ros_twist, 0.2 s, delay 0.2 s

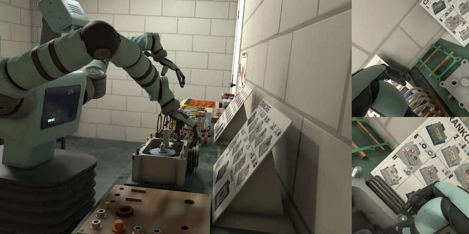R 515 92 971, 0 0 -100, 99 15 0, 23, tips 13 22 105, 18 56 105, 4 58 105. L 353 424 1132, 0 0 -100, -99 -16 0, 81, tips 13 10 103, 18 -89 104, 3 -90 105. Camera 741 -872 1241, -26 95 -18, 96 28 6

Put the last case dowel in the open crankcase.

right_twist: {linear: {x: -0.001, y: 0.000, z: 0.014}, angular: {x: 0.00, y: 0.00, z: 0.00}}
right_gripper: {position: 0.023}
right_thumb: {thumb_x: 0.000, thumb_y: 0.000, thumb_z: 0.000}
right_index: {index_x: 0.000, index_y: 0.000, index_z: 0.000}
right_middle: {middle_x: 0.000, middle_y: 0.000, middle_z: 0.000}
left_twist: {linear: {x: 0.000, y: 0.000, z: 0.000}, angular: {x: 0.00, y: 0.00, z: 0.00}}
left_gripper: {position: 0.081}
left_thumb: {thumb_x: 0.000, thumb_y: 0.000, thumb_z: 0.000}
left_index: {index_x: 0.000, index_y: 0.000, index_z: 0.000}
left_middle: {middle_x: 0.000, middle_y: 0.000, middle_z: 0.000}
